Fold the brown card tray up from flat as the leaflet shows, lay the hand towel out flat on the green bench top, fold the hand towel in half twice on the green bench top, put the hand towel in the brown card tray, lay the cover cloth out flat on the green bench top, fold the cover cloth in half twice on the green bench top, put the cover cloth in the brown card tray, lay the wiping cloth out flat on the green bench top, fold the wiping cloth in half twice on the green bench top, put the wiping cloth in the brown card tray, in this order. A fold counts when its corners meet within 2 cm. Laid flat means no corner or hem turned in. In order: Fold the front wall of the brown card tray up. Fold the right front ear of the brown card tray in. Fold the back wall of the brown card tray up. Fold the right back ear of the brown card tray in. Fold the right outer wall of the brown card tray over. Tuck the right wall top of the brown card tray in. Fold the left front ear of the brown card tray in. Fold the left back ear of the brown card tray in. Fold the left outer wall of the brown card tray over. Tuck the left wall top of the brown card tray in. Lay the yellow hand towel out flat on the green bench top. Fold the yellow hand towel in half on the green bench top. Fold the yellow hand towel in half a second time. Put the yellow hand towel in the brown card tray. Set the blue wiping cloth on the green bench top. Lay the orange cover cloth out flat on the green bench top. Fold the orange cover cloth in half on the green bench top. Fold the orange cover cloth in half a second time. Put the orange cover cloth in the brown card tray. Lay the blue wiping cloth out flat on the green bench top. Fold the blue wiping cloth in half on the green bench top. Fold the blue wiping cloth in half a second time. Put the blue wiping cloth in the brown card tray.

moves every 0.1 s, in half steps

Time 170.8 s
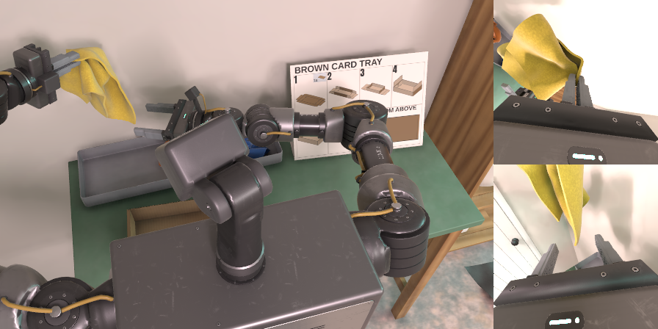C552 R432708451403509522522500597070e563702437 L408660451548526584513403523005e341657342

hold
hold
hold
hold
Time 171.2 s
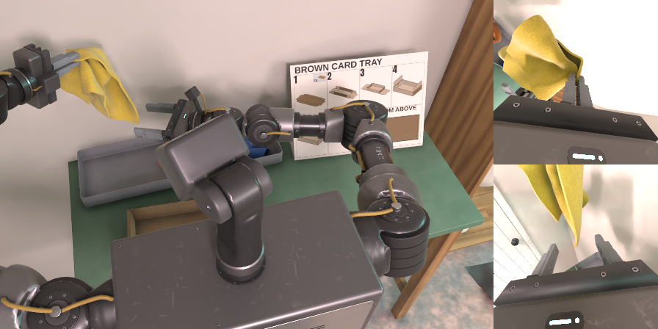C552 R432708451403509522522500597070e563702437 L408660451548526584513403523005e341657342

hold
hold
hold
hold
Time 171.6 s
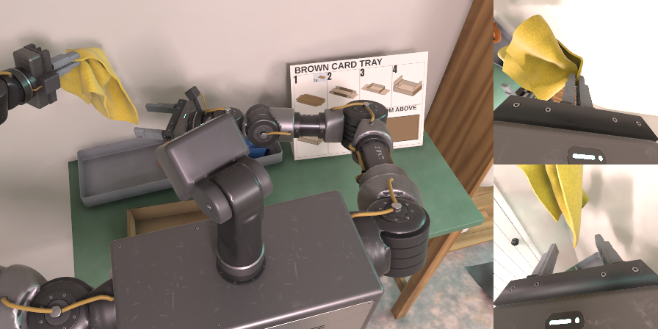C552 R432708451403509522522500597070e563702437 L408660451548526584513403523005e341657342

hold
hold
hold
hold
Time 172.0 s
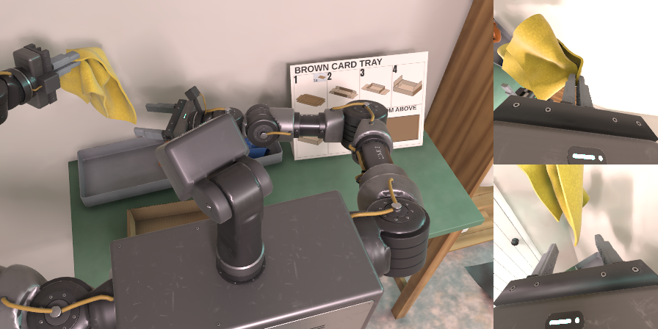C552 R432708451403509522522500597070e563702437 L408660451548526584513403523005e341657342

hold
hold
hold
hold
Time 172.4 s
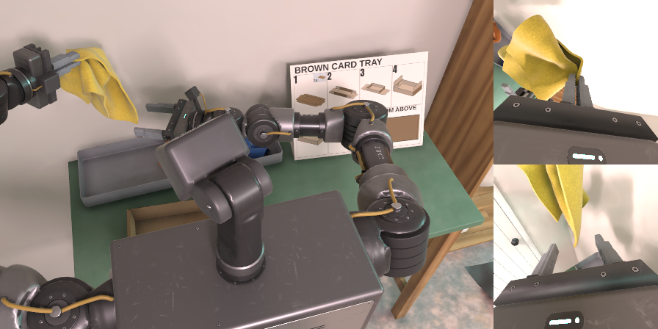C552 R432708451403509522522500597070e563702437 L408660451548526584513403523005e341657342

hold
hold
hold
hold
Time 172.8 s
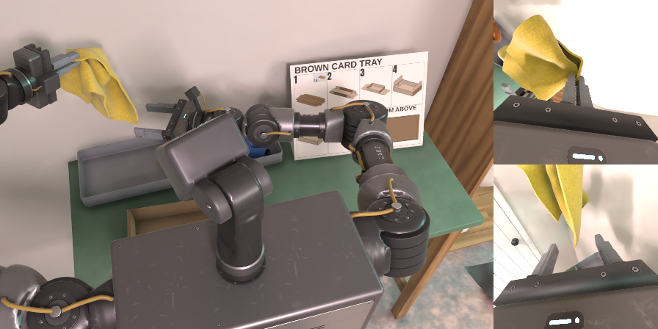C552 R432708451403509522522500597070e563702437 L408660451548526584513403523005e341657342

hold
hold
hold
hold
R482502503500500500493
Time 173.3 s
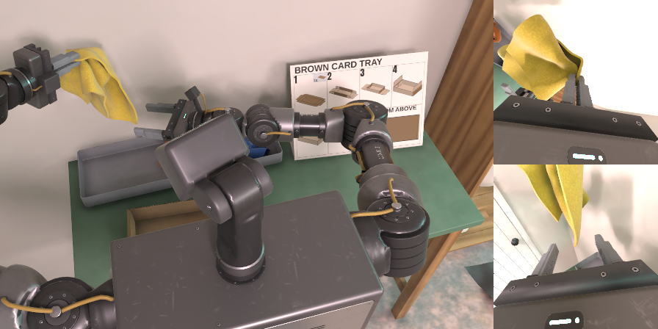C552 R432708451403509522522500597070e563702437 L408660451548526584513403523005e341657342

R461506506500500500486e462498501
R448508505
R451508505
R469506502
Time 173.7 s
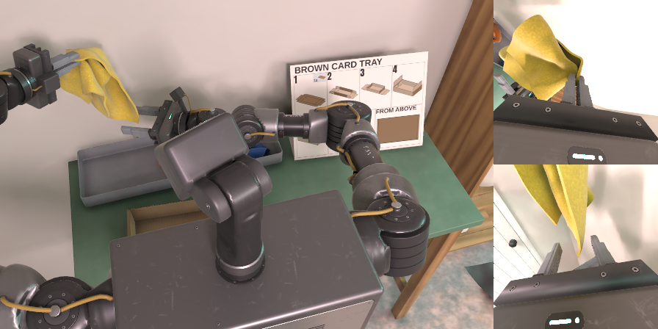C552 R422710452403509522522500598056e555702437 L407660451548526584513403523005e341657342

hold
hold
R503498500502500501460
R500498500502500501460
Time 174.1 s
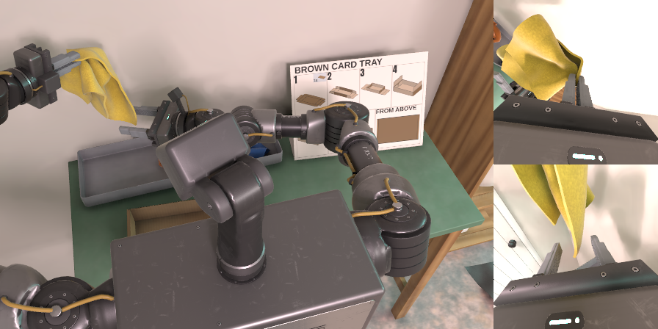C552 R422710452403509522522499597052e553703437 L408660451548526584513403523005e341657342

R500500500500500500460
R500500500500500500460
R500500500500500500470
hold
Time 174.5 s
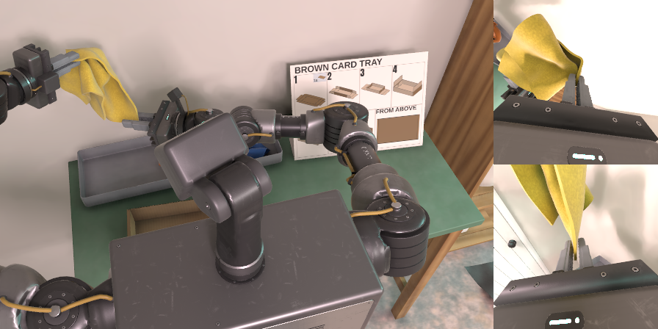C552 R422710452403509522522500597005e553703437 L408660451548526584513403523005e341657342

hold
hold
hold
hold
hold
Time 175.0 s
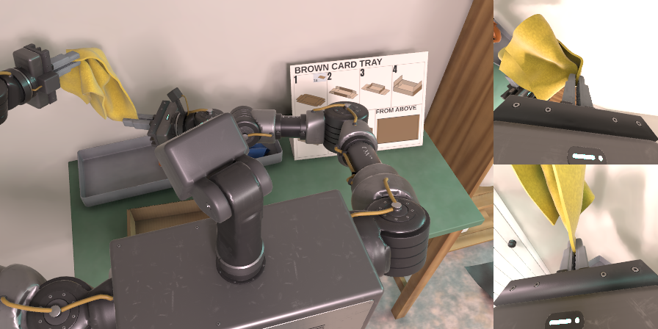C552 R422710452403509522522499597003e553703437 L408660451548526584513403523005e341657342

hold
hold
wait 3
R507488501498500496500 L503506497
R516476500498498490500 L505512497
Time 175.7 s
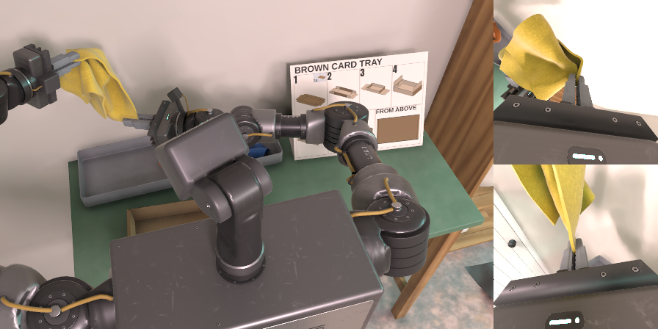C552 R422710452403510522522500597003e553702437 L408660451548526584513403523005e341657342

R521464500498498485500 L507516495503500500500
R525460498497498482500 L508518497
R531452495497498476500 L510522495503500497500
R535444493497496473500 L511526494
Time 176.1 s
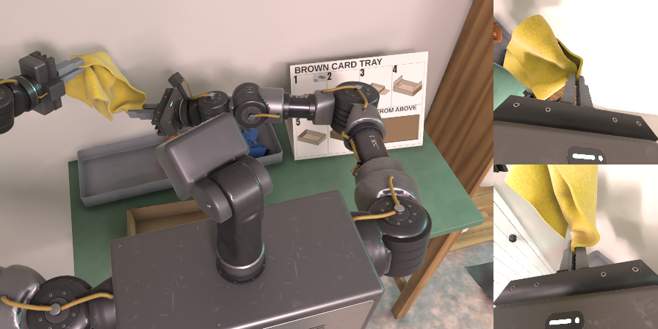C552 R427702452405522521521499598003e557689441 L409664450548525584513403522005e340660342

R538434493495496469500 L509528492
R542428494495494466500 L509530492503500500500
R548420494495494464500 L512532492504500498500
R549420495493494462500e503358487 L514534493
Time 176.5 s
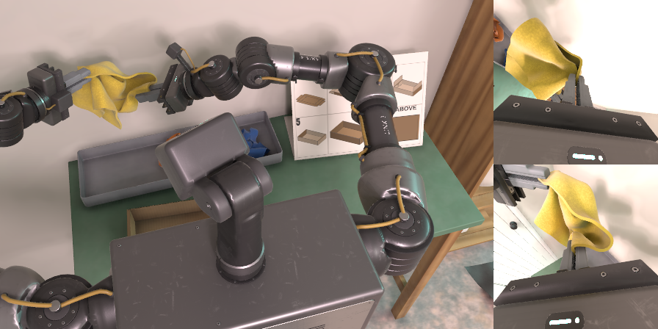C552 R436687451411543517517498598003e560665443 L411671449548524584512403520005e340663341

R549420495493494462500 L514534493e500514500
R546422495493494465500 L511532494501500498500
R541426493494492468500 L509528492504500498500
R538436493494492471500 L509530492
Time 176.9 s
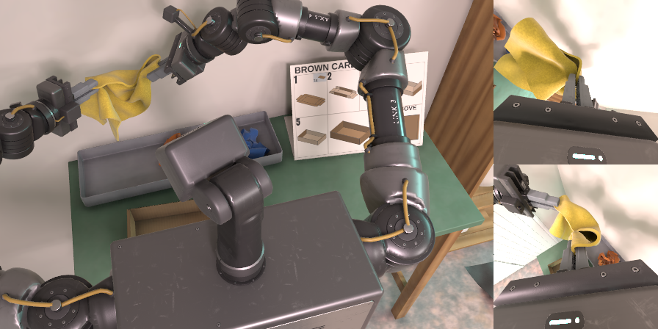C552 R445672450423563511513498599003e559640438 L414677447549522585511402519005e339666340

R531448492495494475500 L508524497
R527456494496496480500 L507520498501500498500
R522464496496496483500 L507516498
R521470497496496486500 L505514497
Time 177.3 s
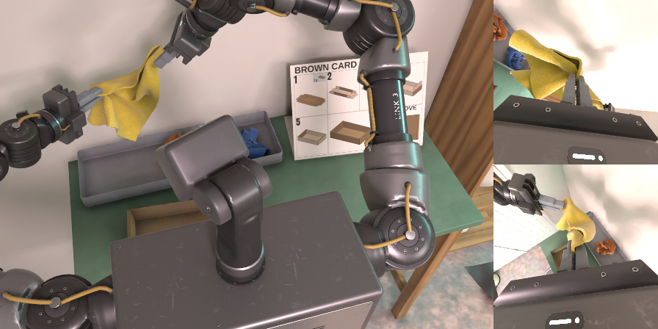C552 R451662449433574507510500600003e556628432 L415682447549521585510402518005e339669341

R513482498 L504508498
R504492498500498497500
hold
hold
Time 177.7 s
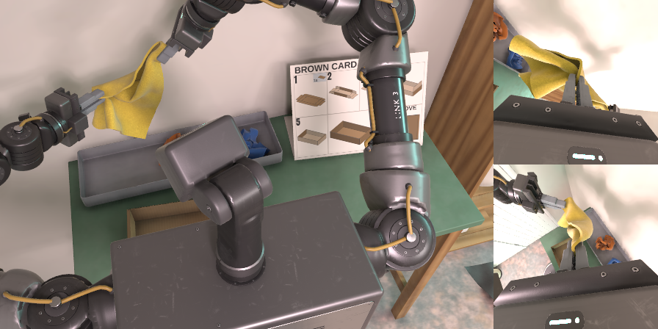C552 R453660448436577505509500600003e555625431 L416683446549521585510402518005e339670341

hold
hold
hold
L500500500500500500540
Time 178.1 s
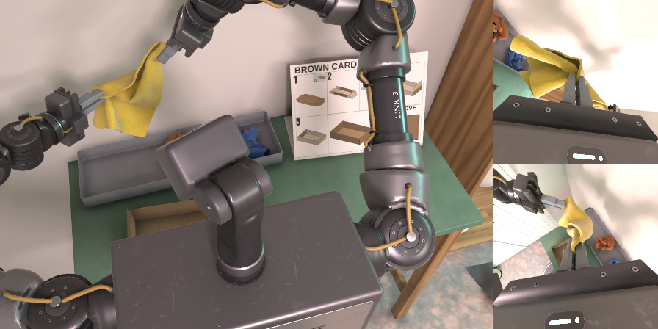C552 R452660449436577505509500600003e555625431 L416683447549521585510402518005e339670341

L500500500500500500540
L500500500500500500540
L501500498501500498530
hold
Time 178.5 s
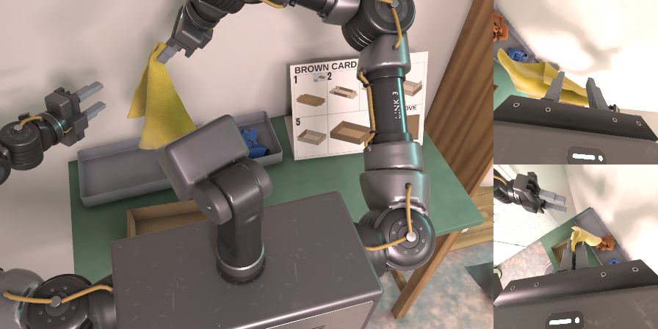C552 R452660449436577505509500600003e555625431 L416683447549521585510402518049e339670341

L500500500500500500500
hold
R500500500500498500500
hold
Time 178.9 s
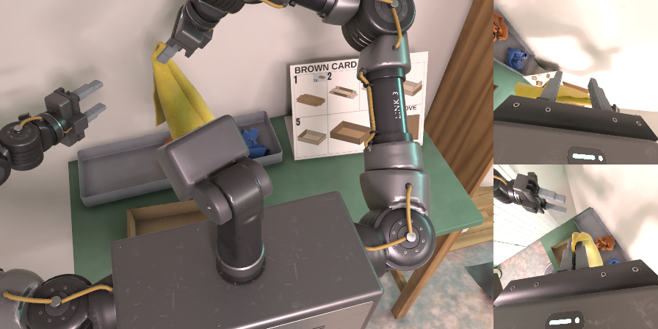C552 R453660449436577505509500600003e555625431 L415683447549521585510402518050e339670341

hold
hold
hold
hold
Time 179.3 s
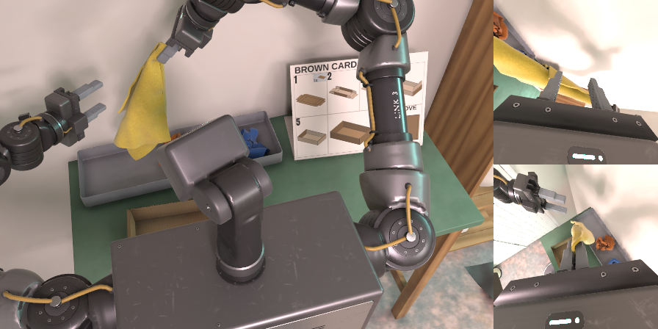C552 R452660449436577505508500600003e555625431 L415683447549521585510402518050e339670341

hold
hold
hold
hold
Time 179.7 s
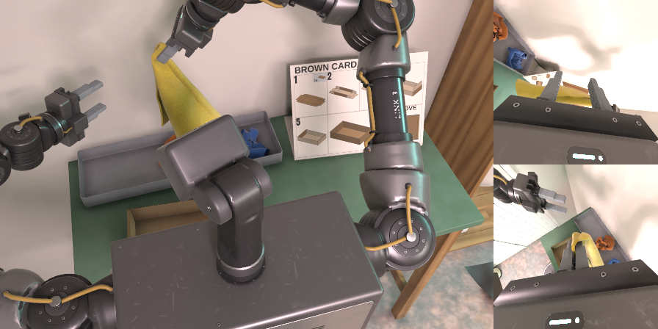C552 R452660449436577505508500600003e555625431 L415683447549521585510402518050e339670341

hold
hold
hold
hold
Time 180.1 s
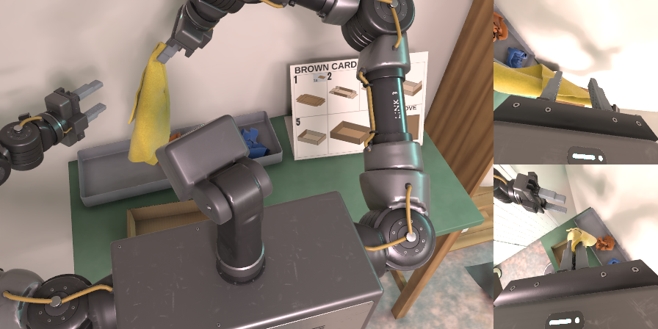C552 R452660449436577505508500600003e555625431 L415683447549521585510402518050e339670341

hold
hold
hold
hold
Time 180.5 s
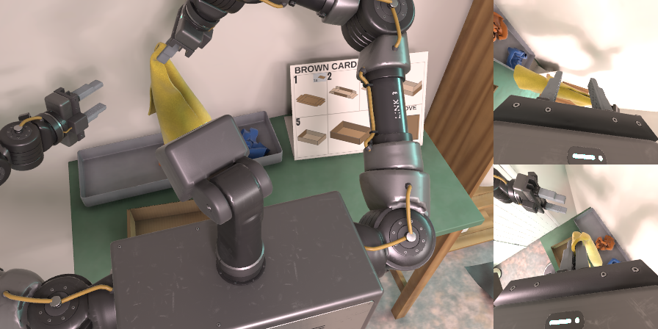C552 R452660449436577505508500600003e555625431 L415683447549521585510402518050e339670341

hold
hold
hold
hold
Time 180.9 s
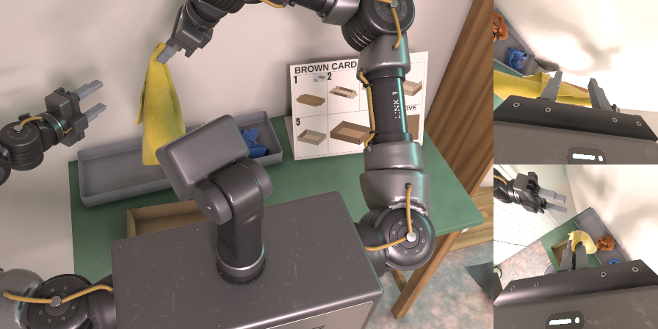C552 R452660449436577505508500600003e555625431 L415683447549521585510402518050e339670341

hold
hold
hold
hold
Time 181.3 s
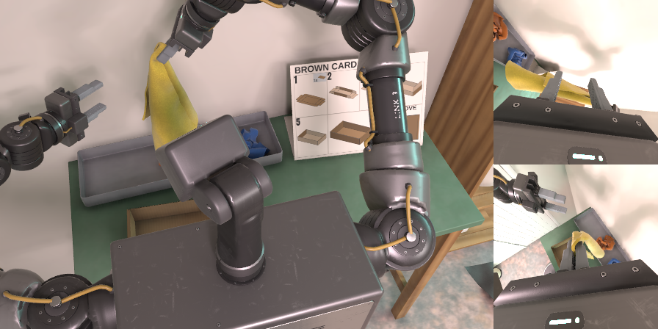C552 R452660449436577505508500600003e555625431 L415683447549521585510402518050e339670341

hold
hold
hold
hold
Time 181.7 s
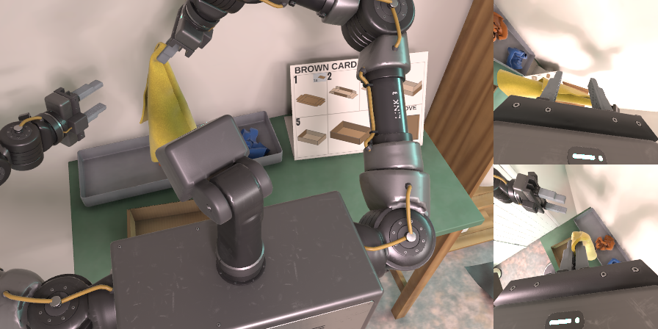C552 R452660449436577505508500600003e555625431 L415683447549521585510402518050e339670341

hold
hold
hold
hold
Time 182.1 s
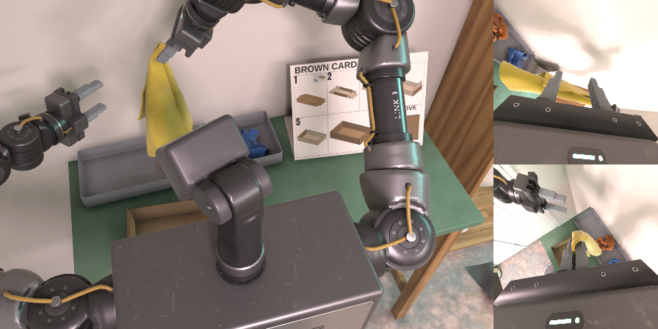C552 R452660449436577505508500600003e555625431 L415683447549521585510402518050e339670341

hold
hold
hold
hold
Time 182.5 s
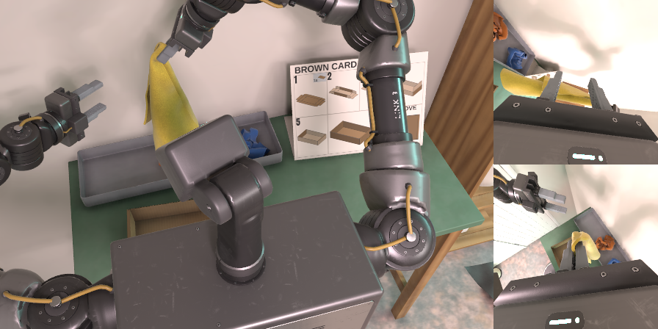C552 R452660449436577505508500600003e555625431 L415683447549521585510402518050e339670341

hold
hold
hold
hold
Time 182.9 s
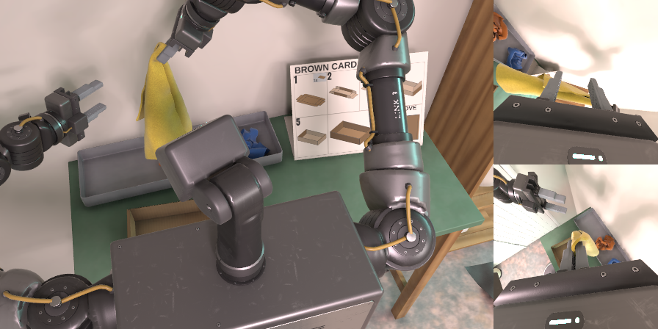C552 R452660449436577505508500600003e555625431 L415683447549521585510402518050e339670341

hold
hold
hold
hold
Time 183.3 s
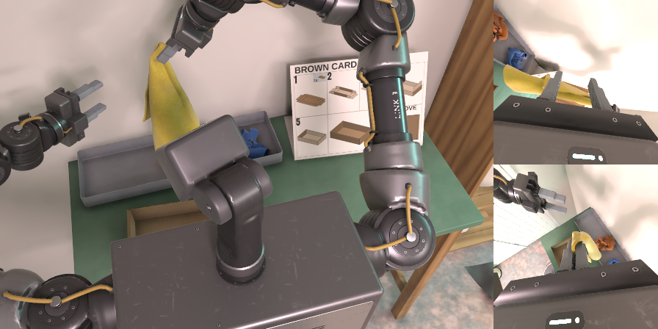C552 R452660449436577505508500600003e555625431 L415683447549521585510402518050e339670341

hold
hold
hold
hold
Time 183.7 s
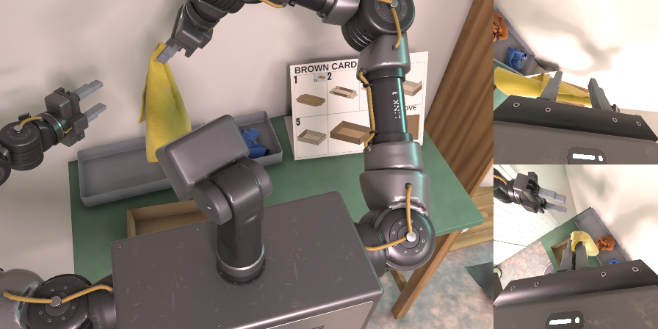C552 R452660449436577505508500600003e555625431 L415683447549521585510402518050e339670341

hold
hold
hold
hold
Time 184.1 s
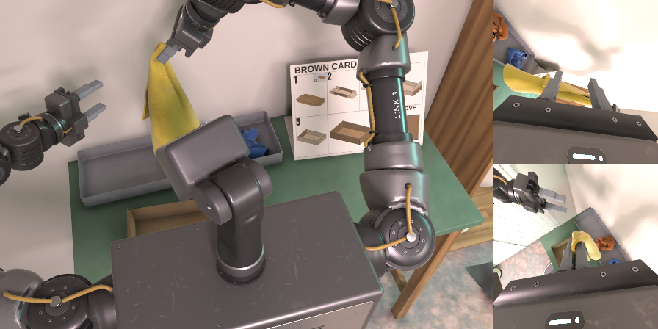C552 R452660449436577505508500600003e555625431 L415683447549521585510402518050e339670341

hold
L500500497502502504500
L498502493506506508505
L497504492506508511500
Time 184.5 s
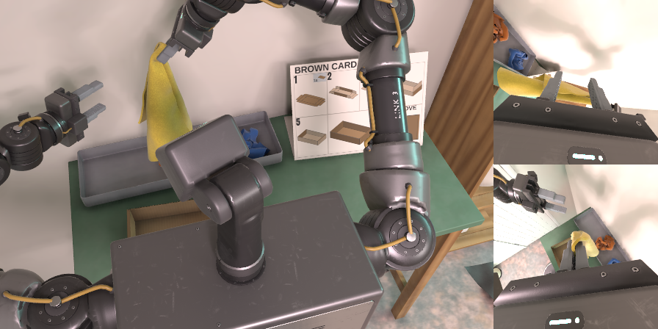C552 R452660449436577505508500600003e555625431 L415683446550521584513402516050e339670340

L497506492506508511503
L498506493508508512500
L498506493509508514500
L498506490511508515500
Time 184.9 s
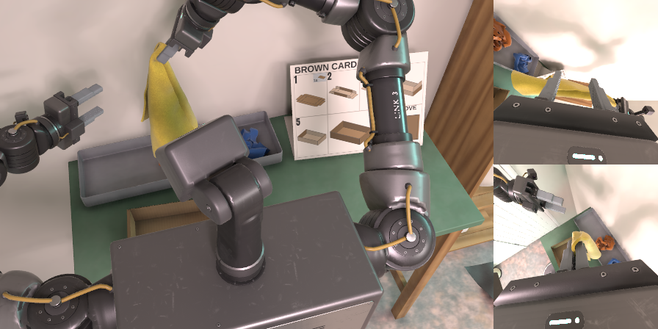C552 R452660449436577505508500600003e555625431 L415684445553521583522403510053e339671338

L496506489511510515503
L495510488512512516500
L493510486514514517505
L493512486515514519500
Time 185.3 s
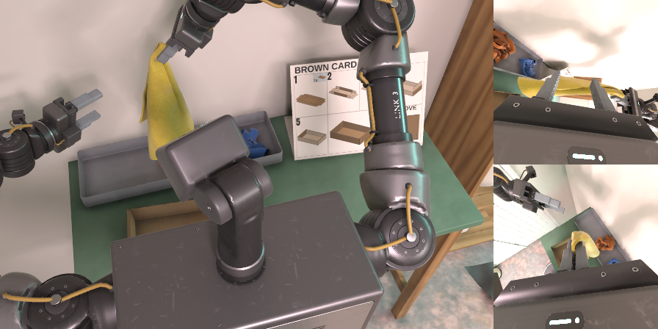C552 R452660449436577505508500600003e555625431 L414686442557520580534406499058e338672335

L495512488517514520500
L495514485520514523500
L493512483522516524504
L493512483522518524500
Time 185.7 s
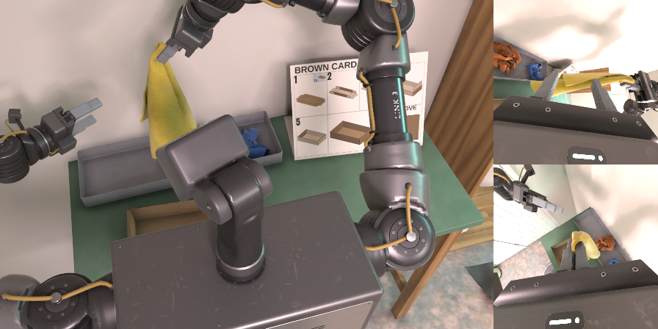C552 R452660449436577505508500600003e555625431 L412689439562518576547413483062e337674332

L493512483524518524503e498498485
L492514482526516522500
L492514482527516524500
L494516482527518524500
